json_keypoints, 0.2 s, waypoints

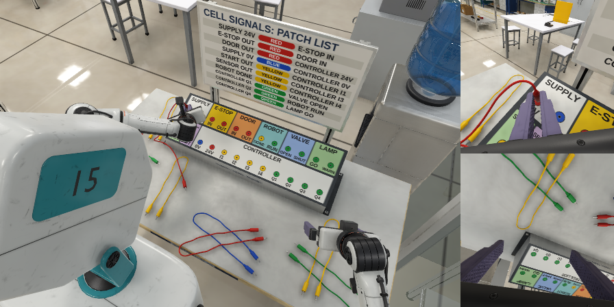R 469 -358 180, 54 20 -82, -34 94 0, 128. L 726 290 137, 73 50 -46, 65 -71 27, 11. Base. Camera 15 -272 981, 55 29 -79, 47 -88 0
{"right": {"points": [404.0, -382.1, 278.0, 494.1, -428.0, 179.8, 443.8, -288.8, 180.1]}, "left": {"points": [638.2, 230.4, 192.9, 736.1, 279.4, 141.4, 715.8, 301.5, 133.2]}, "base": [0.0, 0.0, 0.000]}

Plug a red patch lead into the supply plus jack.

{"right": {"points": [404.0, -382.0, 277.8, 494.1, -427.9, 179.6, 443.8, -288.7, 179.9]}, "left": {"points": [639.2, 231.2, 187.2, 733.5, 284.2, 134.2, 720.4, 298.4, 128.9]}, "base": [0.2, 0.0, 0.000]}
